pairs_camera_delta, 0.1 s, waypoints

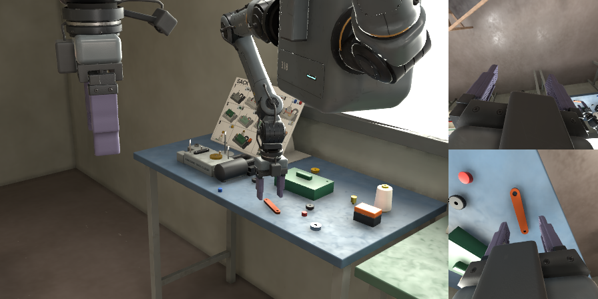R 146 142 1659, -1 94 34, -96 9 -28, 58. L -153 -22 650, -1 94 33, -31 -32 90, 94. Base. Camera 1550, 1 -94 -33

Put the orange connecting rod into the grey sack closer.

R: position x=+4 y=+10 z=-6 rotation rx=+0.0 ry=-1.6 rz=-0.6 | L: position x=+0 y=+0 z=+0 | base forward=+0 left=+0 turn_left=+0.0
